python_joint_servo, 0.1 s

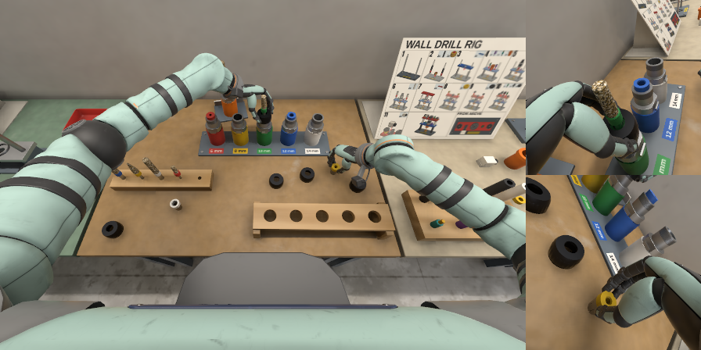R joints 22 55 -35 112 60 -63 35, 445 -228 837, 0 0 -100, 87 50 0, 17, tips 13 24 105, 21 53 106, 6 55 105. L joints 66 27 -54 61 107 -60 16, 577 -7 926, -30 -36 -88, -77 64 0, 38, tips 15 -11 105, 20 -61 105, 5 -62 105. Torso joints 285. Base. Head 0 56. Camera 106 -3 1396, 49 0 -87, 0 -100 0
right.servo_j([0.380, 0.958, -0.607, 1.960, 1.051, -1.104, 0.613])
right.gripper.move(0.017)
right.move_thumb(0.013, 0.024, 0.105)
right.move_index(0.021, 0.053, 0.106)
right.move_middle(0.006, 0.055, 0.105)
left.servo_j([1.153, 0.472, -0.934, 1.065, 1.875, -1.055, 0.285])
left.gripper.move(0.038)
left.move_thumb(0.015, -0.011, 0.105)
left.move_index(0.020, -0.061, 0.105)
left.move_middle(0.005, -0.062, 0.105)
torso.move(0.285)
base.move(0.000, 0.000, 0.000)
head.move(0.000, 0.979)

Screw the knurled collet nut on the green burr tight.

right.servo_j([0.381, 0.956, -0.608, 1.959, 1.052, -1.106, 0.613])
right.gripper.move(0.002)
right.move_thumb(0.014, 0.040, 0.100)
right.move_index(0.019, 0.047, 0.104)
right.move_middle(0.006, 0.046, 0.101)
left.servo_j([1.154, 0.471, -0.932, 1.058, 1.879, -1.059, 0.280])
left.gripper.move(0.022)
left.move_thumb(0.010, -0.025, 0.103)
left.move_index(0.019, -0.052, 0.103)
left.move_middle(0.005, -0.055, 0.103)
